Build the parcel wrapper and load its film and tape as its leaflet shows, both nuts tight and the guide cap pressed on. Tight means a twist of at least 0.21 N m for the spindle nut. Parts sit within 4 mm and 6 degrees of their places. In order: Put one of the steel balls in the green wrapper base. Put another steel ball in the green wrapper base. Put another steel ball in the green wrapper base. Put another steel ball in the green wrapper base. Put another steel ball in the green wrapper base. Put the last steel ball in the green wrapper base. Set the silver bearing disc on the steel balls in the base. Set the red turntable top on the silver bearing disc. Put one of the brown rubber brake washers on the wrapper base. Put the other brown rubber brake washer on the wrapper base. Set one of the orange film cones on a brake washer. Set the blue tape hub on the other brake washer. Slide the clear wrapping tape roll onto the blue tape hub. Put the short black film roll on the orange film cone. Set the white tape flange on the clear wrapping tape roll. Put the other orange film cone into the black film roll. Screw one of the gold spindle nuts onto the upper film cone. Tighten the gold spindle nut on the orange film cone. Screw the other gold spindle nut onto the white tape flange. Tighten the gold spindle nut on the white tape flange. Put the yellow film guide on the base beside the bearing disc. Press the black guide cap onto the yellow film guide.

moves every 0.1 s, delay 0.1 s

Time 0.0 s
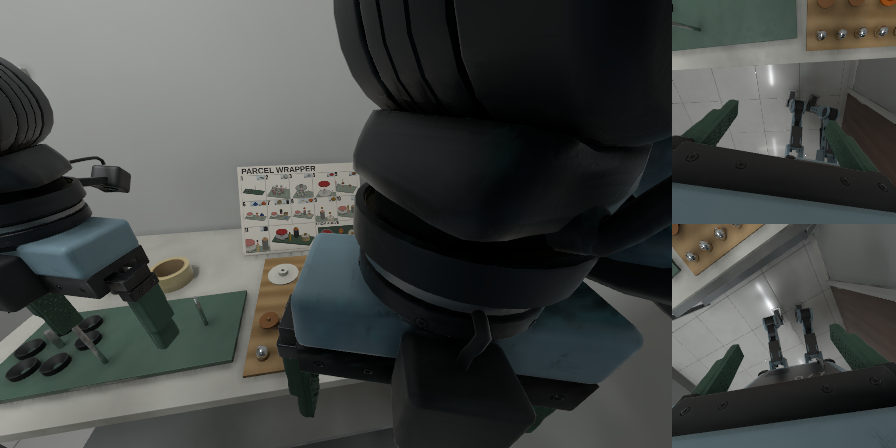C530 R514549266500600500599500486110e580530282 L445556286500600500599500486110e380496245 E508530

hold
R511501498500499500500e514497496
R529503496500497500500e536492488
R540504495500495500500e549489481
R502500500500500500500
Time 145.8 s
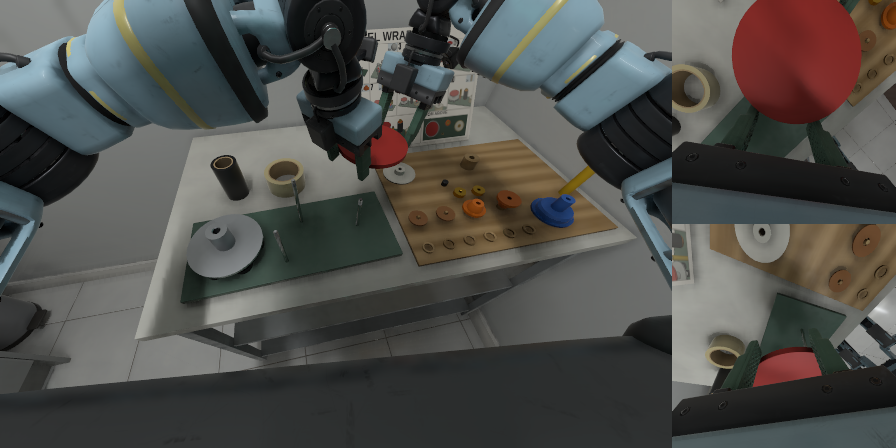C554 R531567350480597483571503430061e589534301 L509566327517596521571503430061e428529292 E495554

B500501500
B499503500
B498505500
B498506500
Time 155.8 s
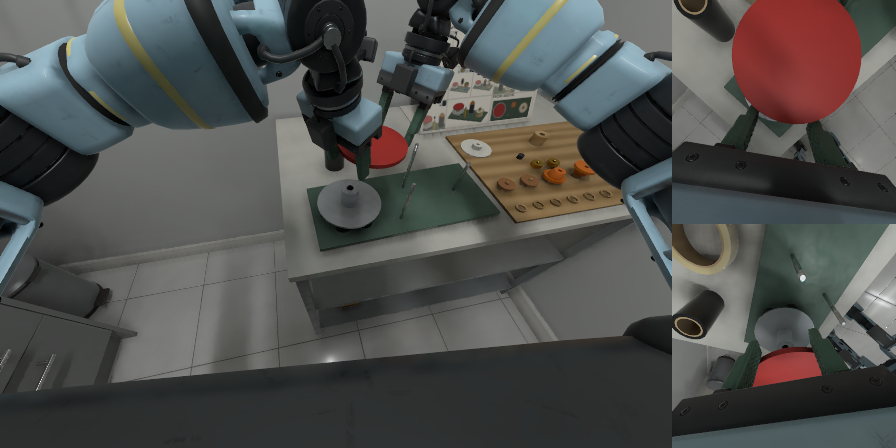C554 R531567350480597483571503430061e588534301 L509566327517596521571503430061e428529292 E495554

B495513500
B496511500
B498507500
B499503500
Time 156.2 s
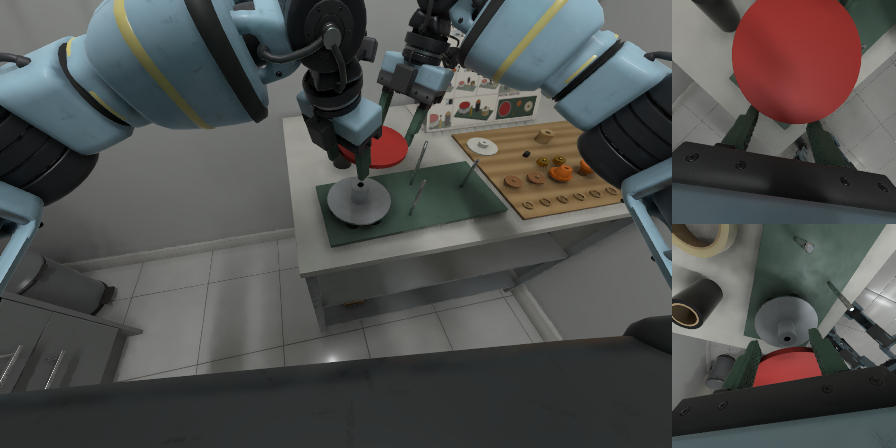C554 R531567350480597483571503430061e589534301 L509566327517596521571503430061e428529292 E495554

hold
hold
hold
hold
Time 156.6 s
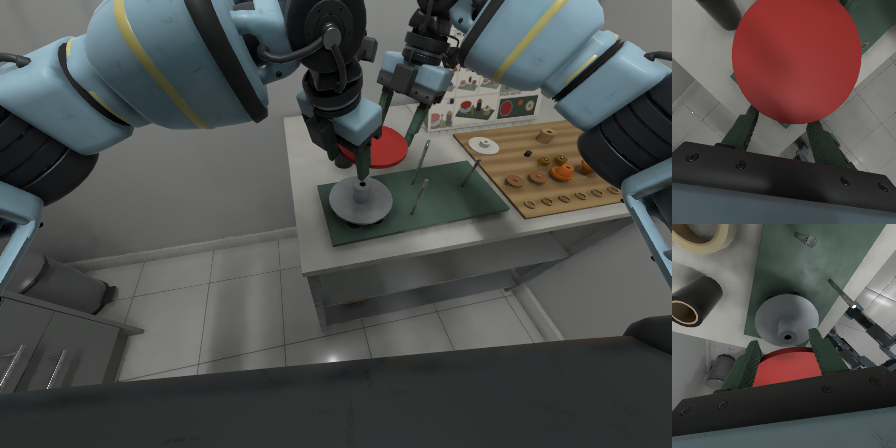C554 R531567350480597483571503430061e589534301 L509566327517596521571503430061e428529292 E495554

R495501497 L502501503
R495502496 L502503503
R495504496 L502505502
R494506497499499500500 L502506502
R494508497 L501508503
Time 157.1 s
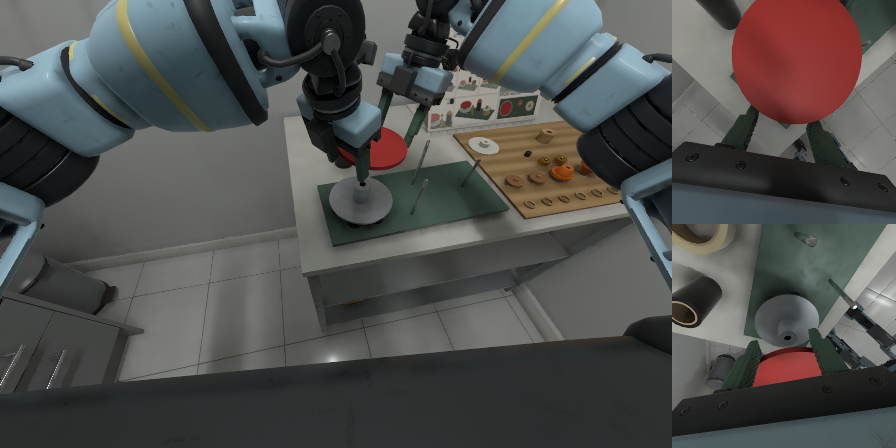C554 R531568350480597483571502430061e589534301 L509568327517596521571503430061e428531292 E495554

R494509497 L500510503502500498500
R494509497 L501510503
R494510496500500500500 L501510503
R495510496 L501510503
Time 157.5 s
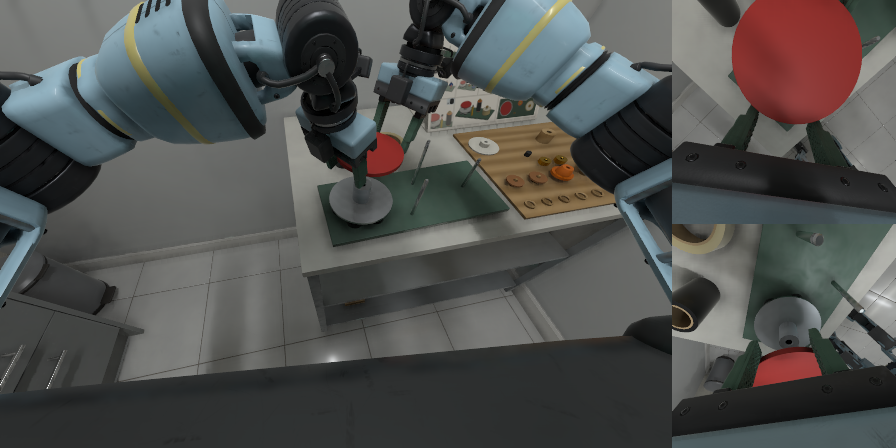C554 R530572350481597483571502430061e589536301 L508572328518596522571503430061e426533292 E495554

R494509496 L502509503
R494509496 L502509503501499498500
R493509496 L501509502
R493509496499499500500 L501509502
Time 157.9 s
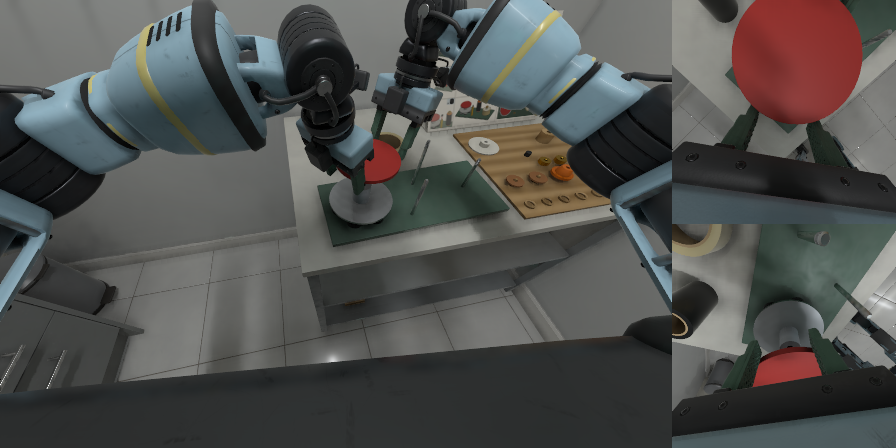C554 R530576350482597484571502429061e589538301 L508576327518596521571502430061e425536292 E495554

R493509497 L501509503502500498500
R494510497 L501509503
R494510496 L501509503
R495509496 L502508503
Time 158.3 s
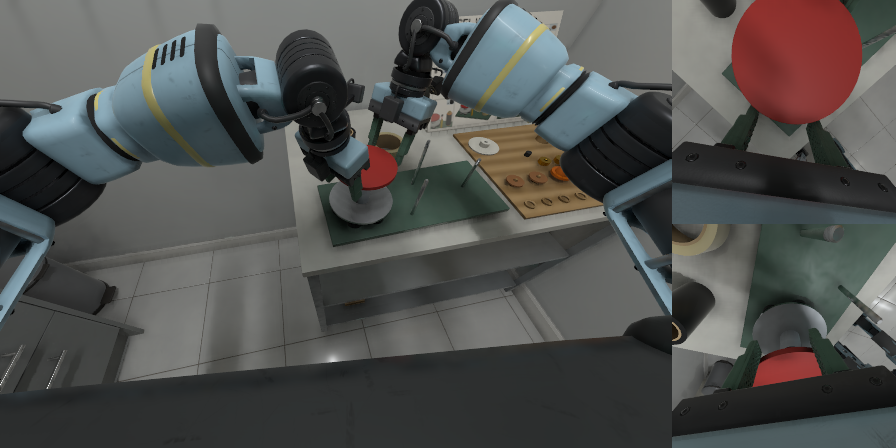C554 R529580350482597484571501430061e589540301 L507580327519596522571502430061e424538292 E495554

R495507496500500500500 L502507503
R495505496 L502505503
R495504496 L502503503
hold
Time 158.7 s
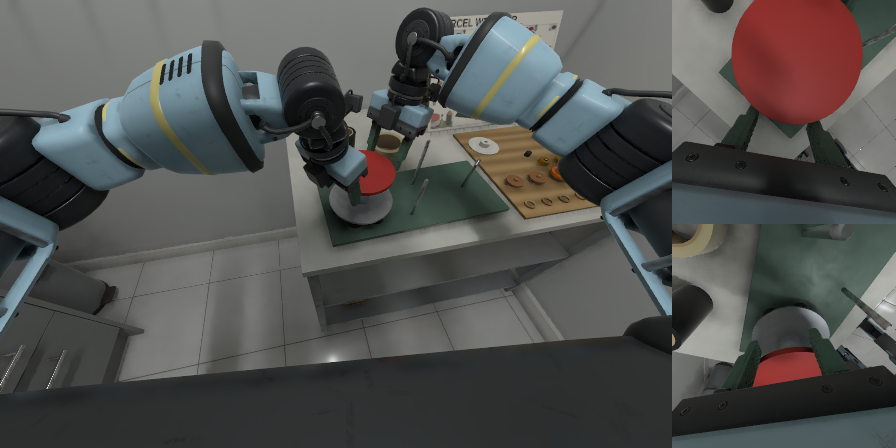C554 R529583350483597485571501429061e589541301 L507583327519596522571502430061e423540292 E495554

hold
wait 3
R495501497 L503500504
R495502497498499502500
R496504496 L502501504
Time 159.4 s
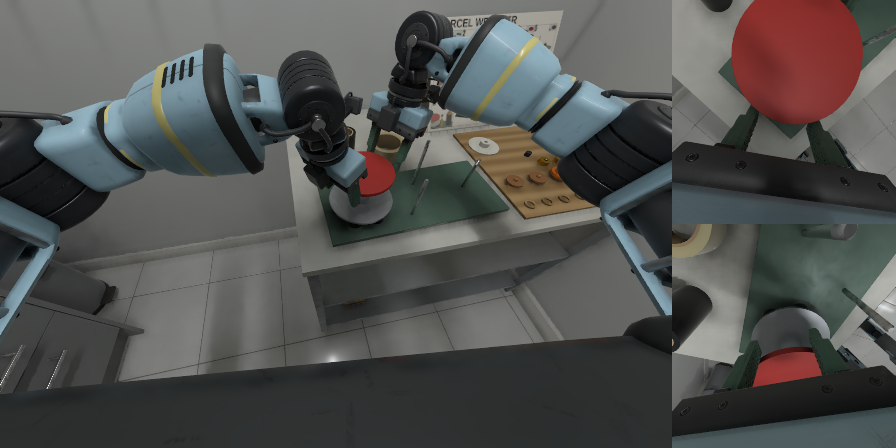C554 R529583350483597485571501430061e589542301 L507584327519596522571502430061e423540292 E495554

R496505496 L502502503501499500500
R496504497 L502502504500499500500
R496503497498500501500
hold
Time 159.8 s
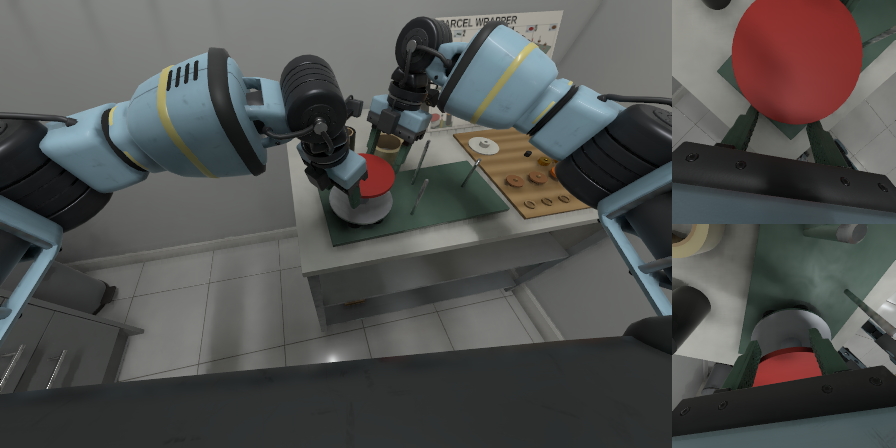C554 R529585351482597484571502430061e589542301 L507585328519596521571502430061e424540292 E495554

L503499503
R495500496499499501500
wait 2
L502499503
R495501496 L503500503
R495502496 L503501503
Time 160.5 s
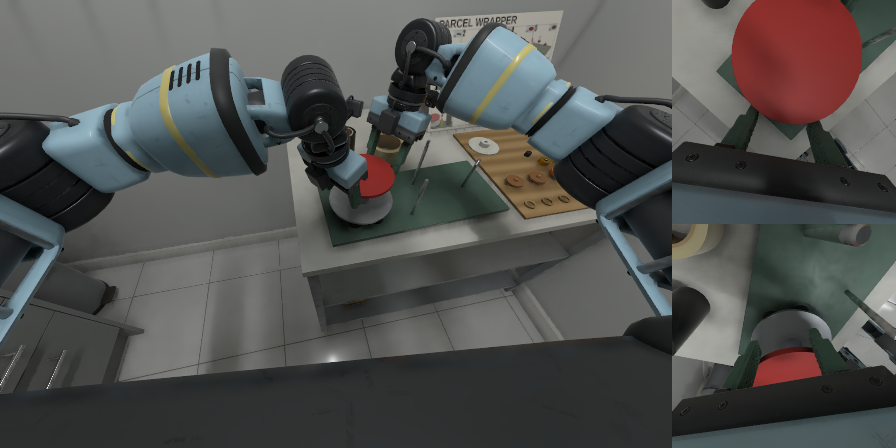C554 R529585350482597484571501430061e589543301 L507585328519596521571501430061e424540292 E495554

R496503496 L503501503
R496503496 L503502503
R495504496 L503502503
R495504496 L502502503
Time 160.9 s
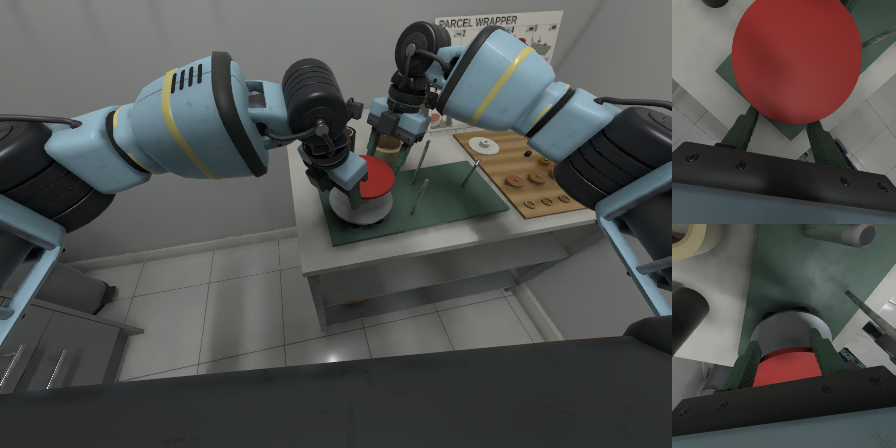C554 R529586350482597484571501430061e589543301 L507586328519596521571502430061e424541292 E495554

R495504496 L503502503
R495504496 L503503503
R495504496 L503503503
R495504496 L502503503
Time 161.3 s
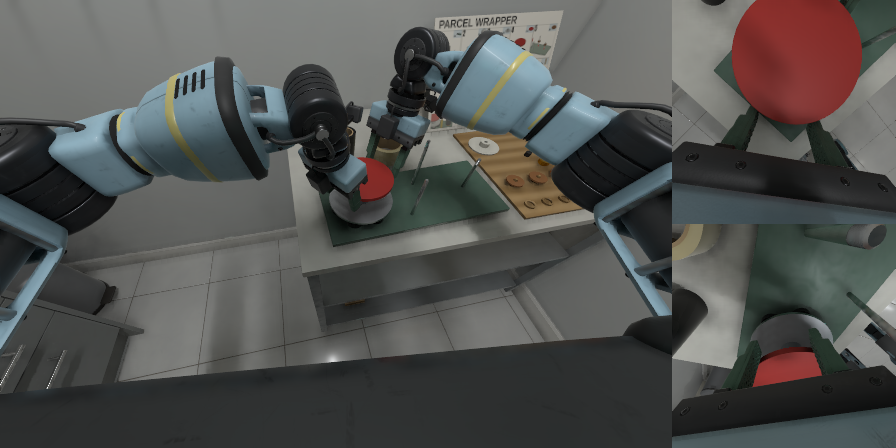C554 R529588350482597484571501430061e589544301 L507588328519596521571502430061e424542292 E495554

R495504497 L502503504
R495503497 L503503504
R495503496 L503503504
R495504496 L503503503
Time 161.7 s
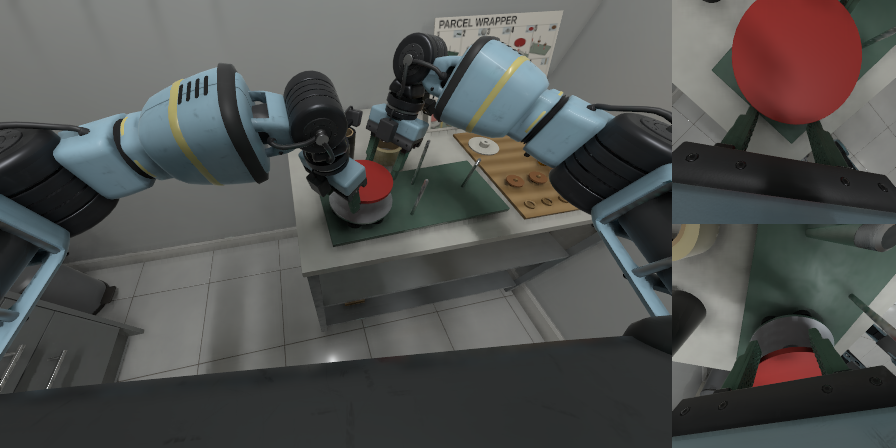C554 R529590351482597484571501430061e589545301 L507589328519596521571501430061e424543292 E495554

R495504496 L503502503
R494503496 L502502503
R495503496 L502502504
R500500500500500500500 L500500500500500500500
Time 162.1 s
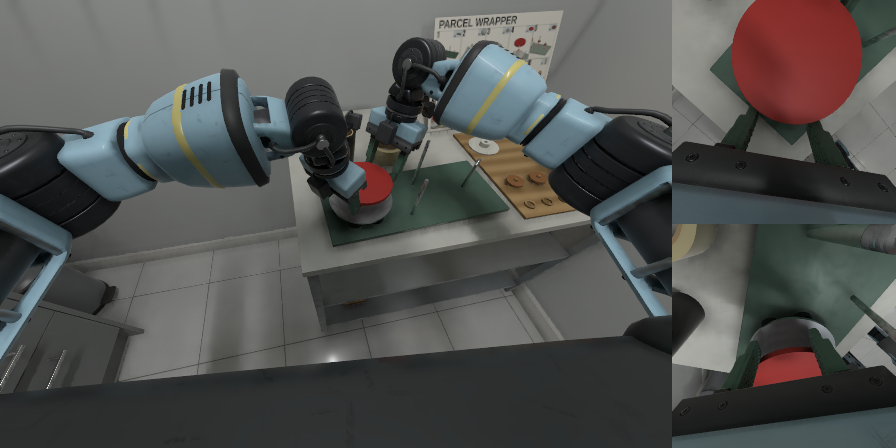C554 R529591351482597484571501430061e589545301 L507591328519596521571502430061e424543292 E495554

hold
hold
hold
hold
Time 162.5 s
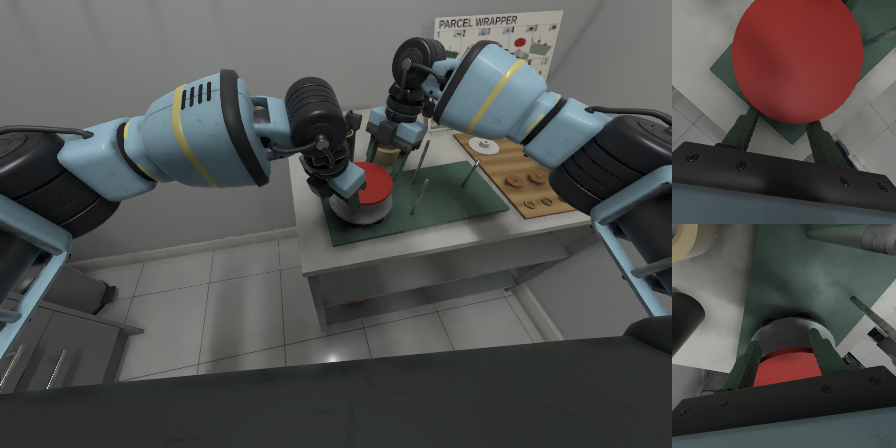C554 R529591351483597484571501430061e589545301 L507591328518596521571501430060e424543292 E495554

hold
R503494503 L495493495
R506486506 L491484490
R505475506 L489471490
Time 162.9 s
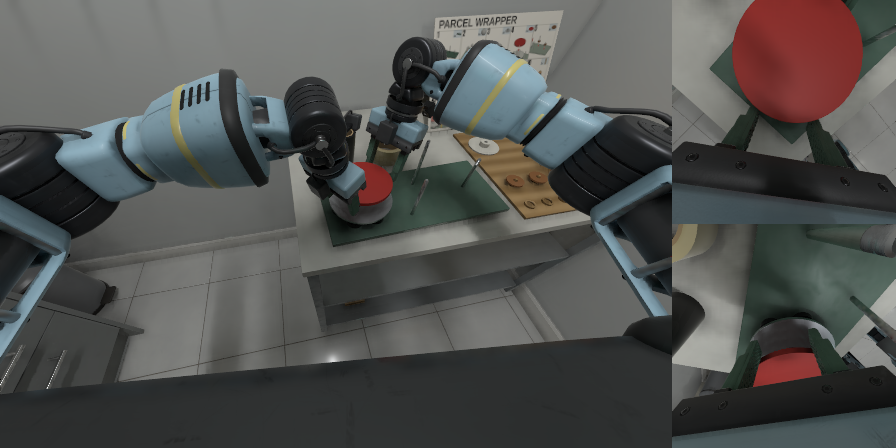C555 R530589351482597484571501430060e589544301 L506589326519596521571502430060e421542291 E495554

R503468504 L489463491500500500504
R503465501 L483464488499498500500
R504466498 L475472484498496501500
R504472493501496499500 L468480481498495501500
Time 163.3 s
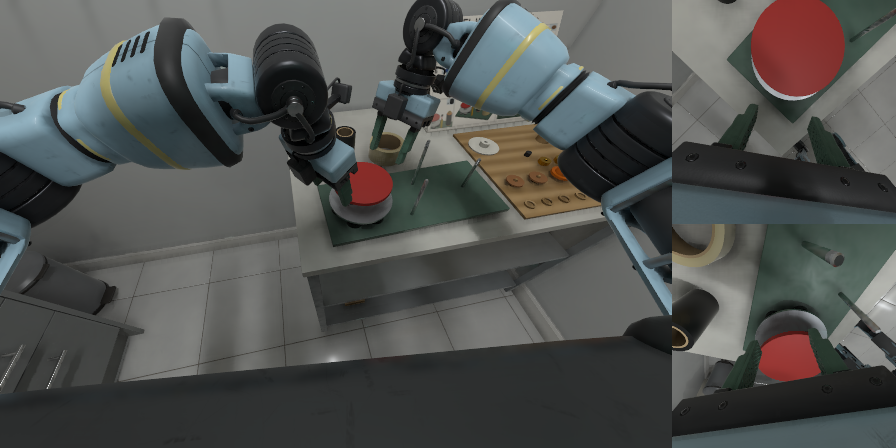C554 R532576353482597484571501430060e588537301 L499574321518596521573501431064e415534289 E495554

R504479489502492499504 L464486478498495501500
R504486486503489499500 L461490477497494502500
R505490484503488499500e514491495 L460491478497494502503
R505493483503488498500e513491495 L460491478497494501500
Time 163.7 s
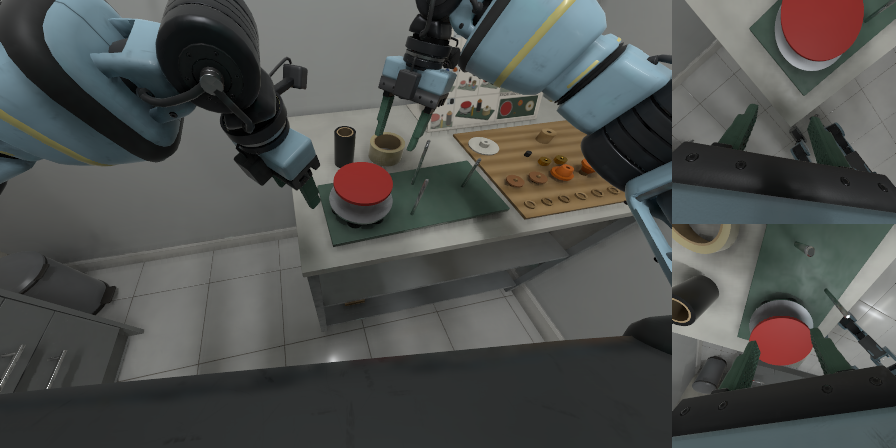C554 R534567348485598485579503439064e593533300 L483568312515597520578501438065e401532282 E495554

R505494482503488498500e514490494 L460491478498494501500
R504495481503488499500 L460492479498494501500
R505495480503488499500 L460491479497494502504
R505494481503487499500e513492495 L462490479497494502500
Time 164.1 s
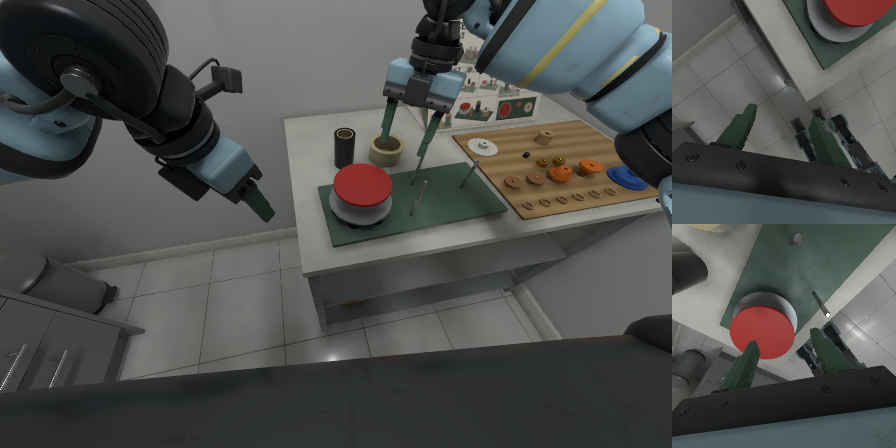C554 R536566340490599488589504455064e599531298 L466566303512598518584500445071e386532272 E495554

R505494482502488499505e512488493 L463491478497494501500e473497472
R505494482502488498500e511491493 L463491478497493501500
R505493482503488498500e510493494 L463489479498493501504
R505497481503488498500 L462492479497494501500
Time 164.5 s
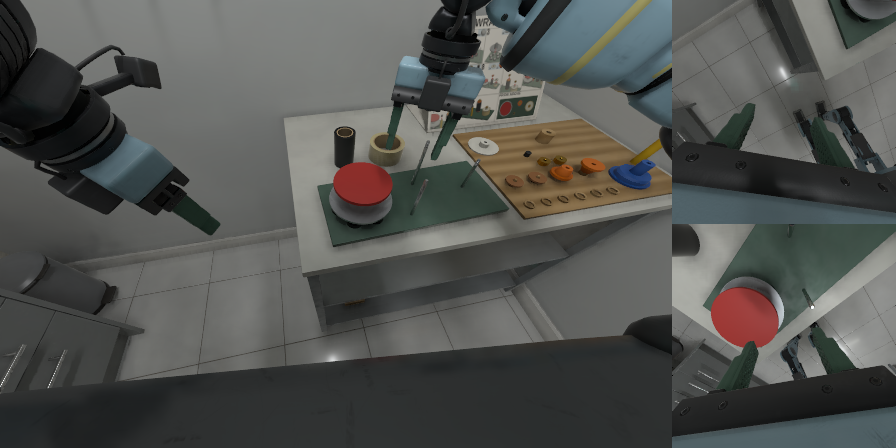C554 R538562332494599491596503472069e604527295 L450561293509598516589500453075e374530259 E495554

R505494481503487499500 L461492479497494502500
R505494481503487499500 L461491479497494502500
R506494482503488499500e511492492 L462491479498494501504
R505494482503488499500e510491492 L462491479498494501500e483501459
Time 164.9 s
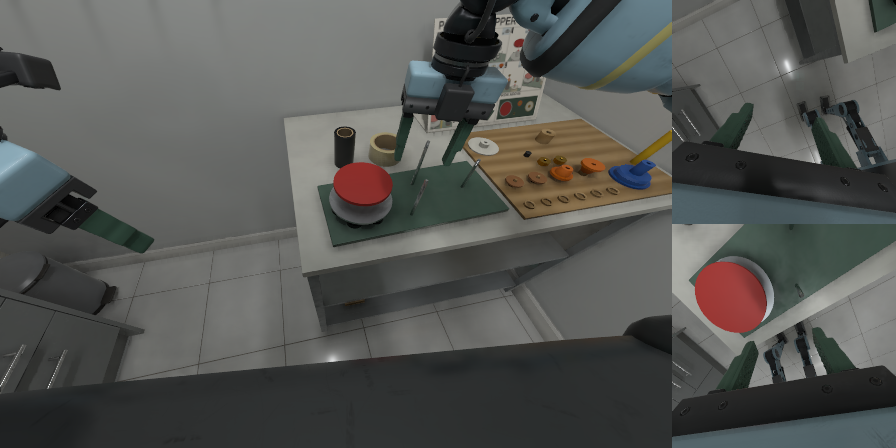C554 R540560323497600496600502491069e609525292 L433556284506599513592500462079e365531242 E495554

R504494482503488498500e508494494 L463491478497495502500
R503495486502491499500 L471493483498496501500
R502498491501494499500 L481497489499497501500
L491498495499498501500
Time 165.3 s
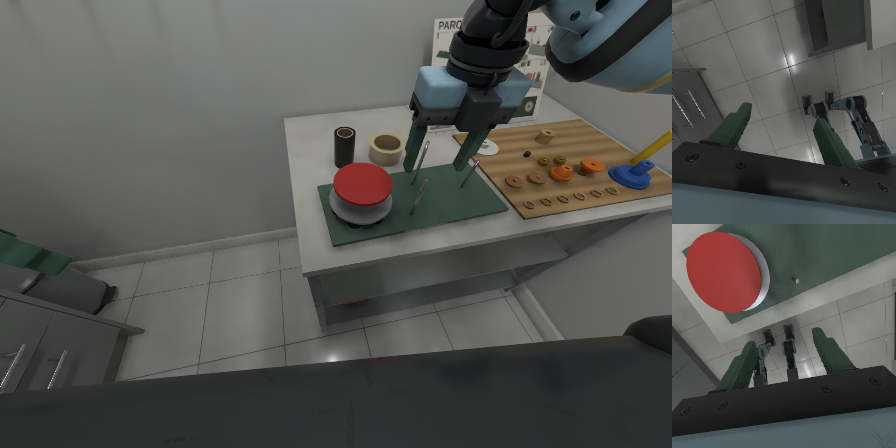C554 R542558317499600500600501506069e612523290 L419553276504599511595500468079e361532228 E495554

L497499499499499501504
hold
L500501501500500500500
L500500500500500500497
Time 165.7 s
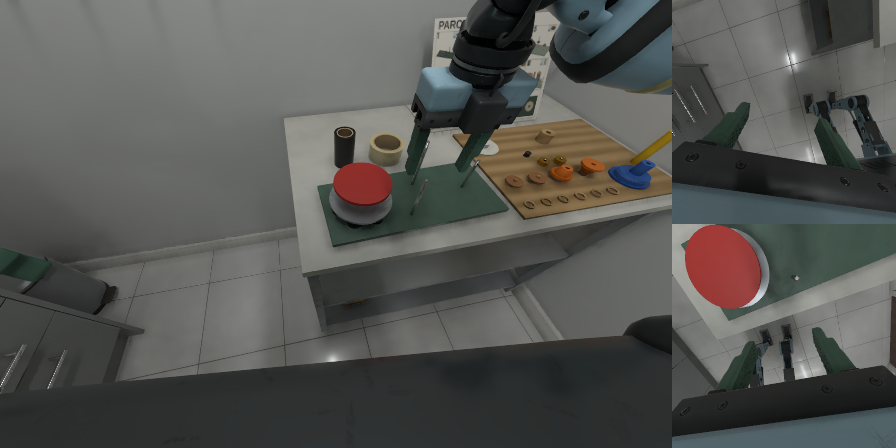C554 R542558316500600500600500508069e612523290 L418553275503599510595500469083e361532228 E495554

hold
hold
hold
B500499500
B501496501
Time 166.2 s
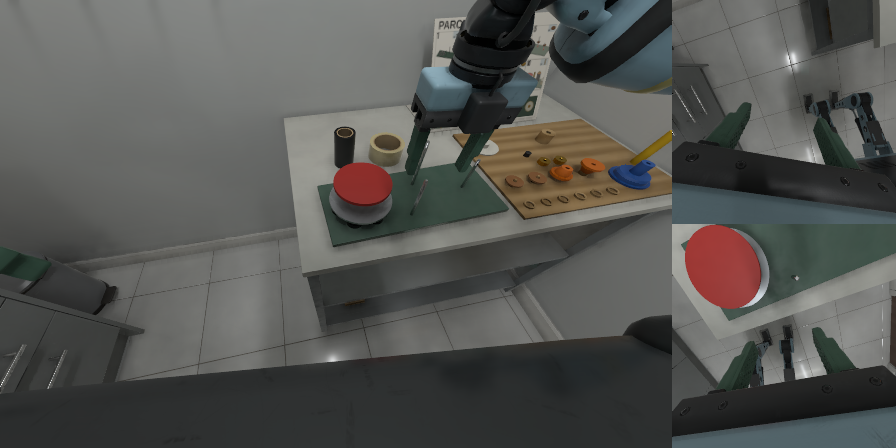C554 R542558316500600500600500508069e612523290 L418553275503599510595500469080e361532228 E495554

R501500500 B502493501
B503489502
B505484503
B506480504
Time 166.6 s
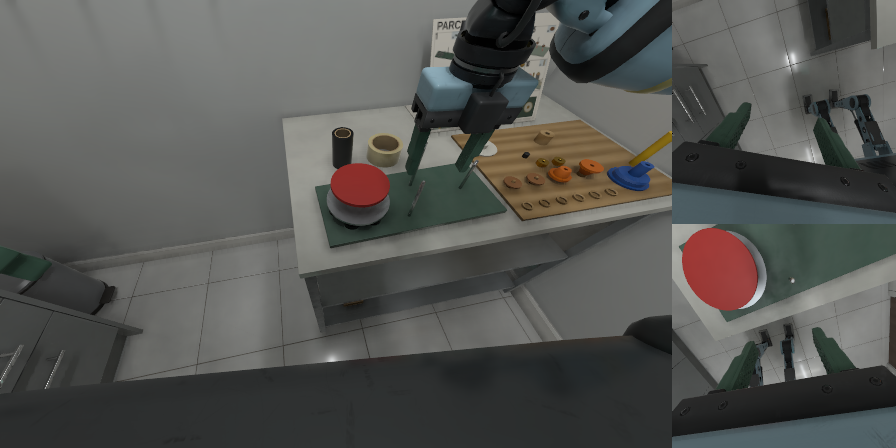C554 R542558316500600500600500508069e613523290 L418553275503599510595500469080e362532228 E495554

B506477504
B507474504
B508472505
B509469506
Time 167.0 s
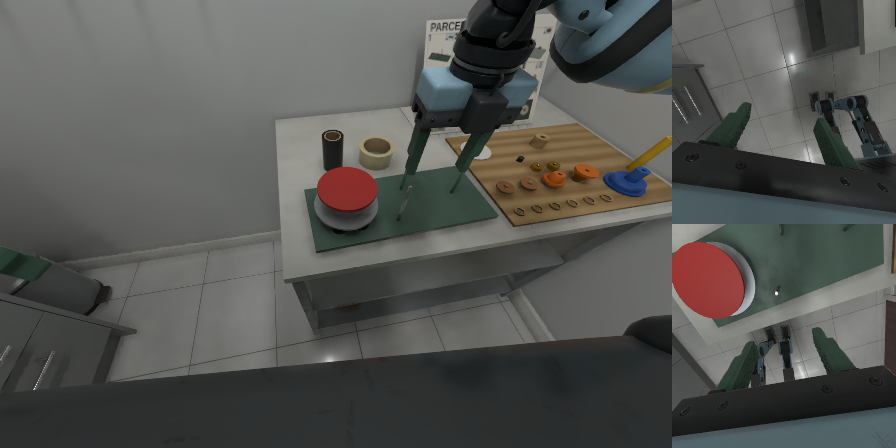C554 R542558316500600500600500508069e613523291 L418553275503599510595500469080e362532228 E495554

B509467506
B510465506
B510463506
B511462507
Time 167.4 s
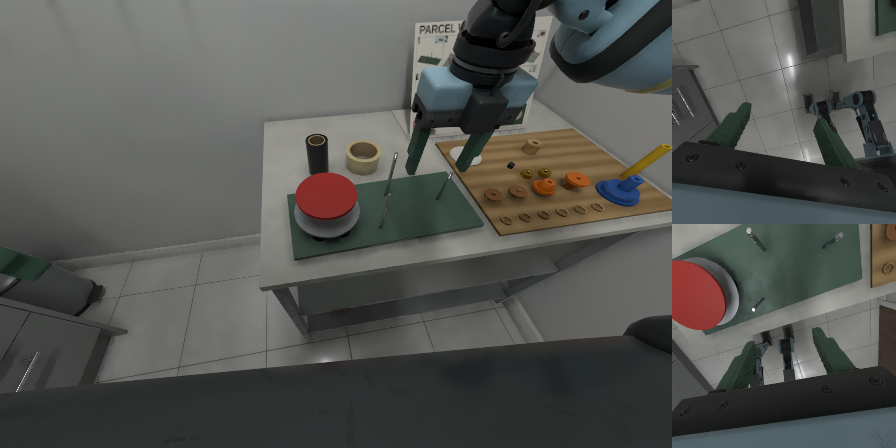C554 R542558316500600500600500508069e614523291 L418553275503599510595500469080e363532228 E495554

B511462507
R500500500 B511462507
B511462507
B511462507
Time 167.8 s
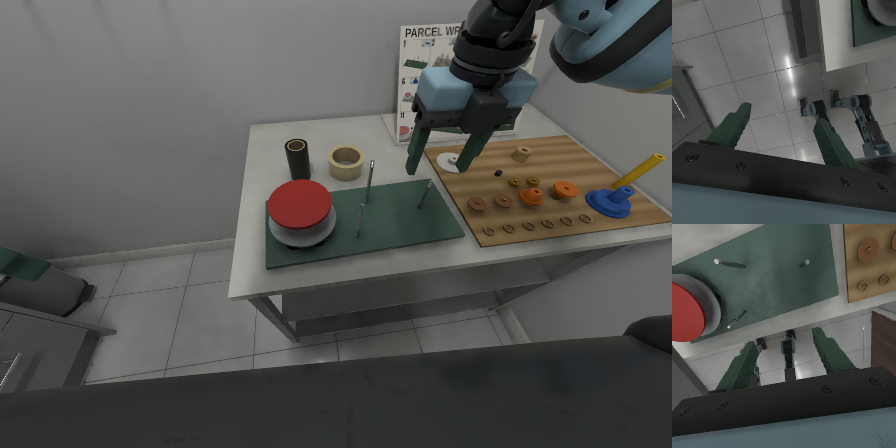C554 R542558316500600500600500508069e613523291 L418553275503599510595500469080e363532228 E495554

B510464506
B510465506
B509467506
B508469506
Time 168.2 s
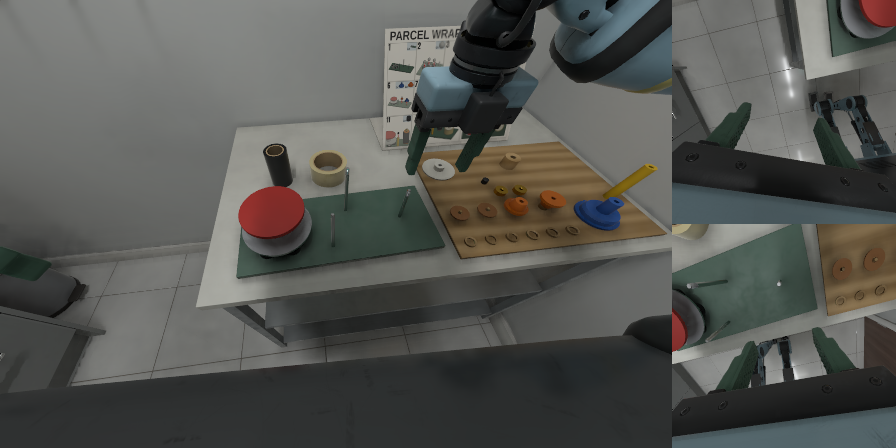C554 R542558316500600500600500508069e613523290 L418553275503599510595500469080e362532228 E495554

B508472505
B507475504
B506479504
B505482504
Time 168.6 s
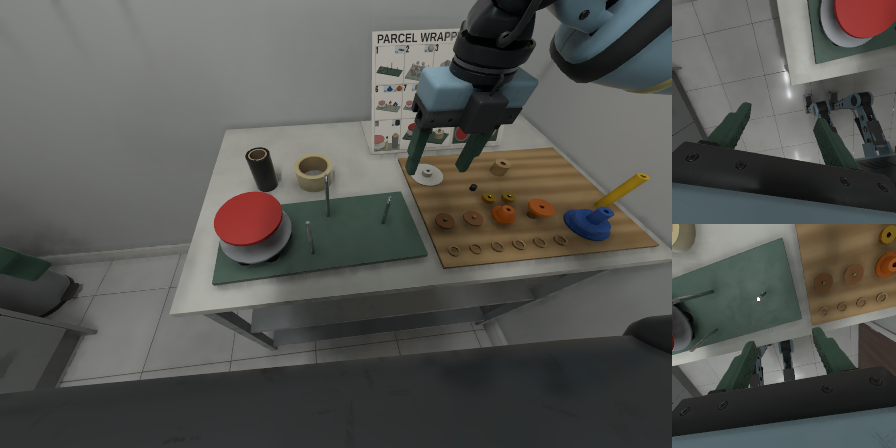C555 R542558316500600500600500508069e612523290 L418553275503599510595500469080e361532228 E495554

B504485503
B503489502
B502493501
hold
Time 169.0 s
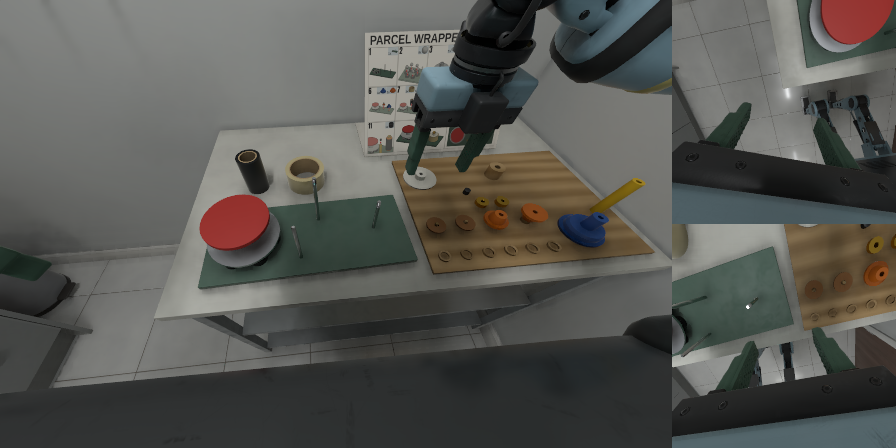C554 R542558316500600500600500508069e611523290 L418553275503599510595501469080e361532228 E495554

hold
hold
hold
hold
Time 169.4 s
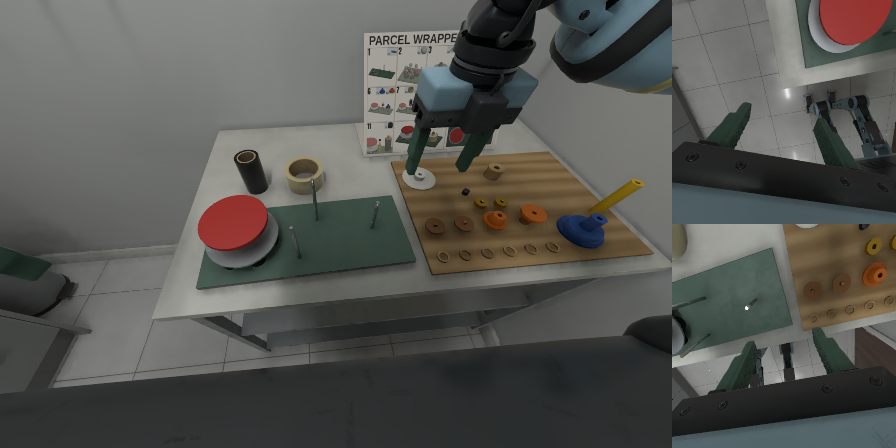C554 R542558316500600500600500508069e612523290 L418553275503599510595500469080e361532228 E495554

R504506502504500500500
R507512504508500501497
R511519505512500501507
R513523506514500501500
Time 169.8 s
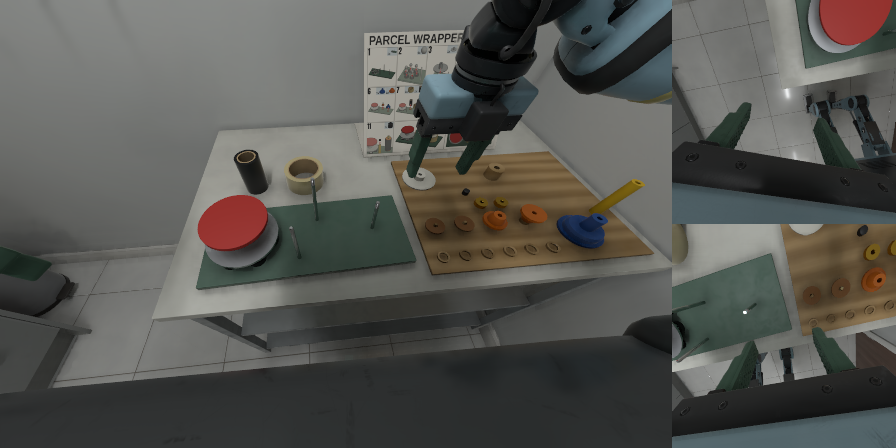C554 R544561317499600508600500508066e616526287 L418553275503599510595500469080e361532228 E495554

R514524507515500501500
R514524507516500502496
R514523507516500502500
R515523506516500501500
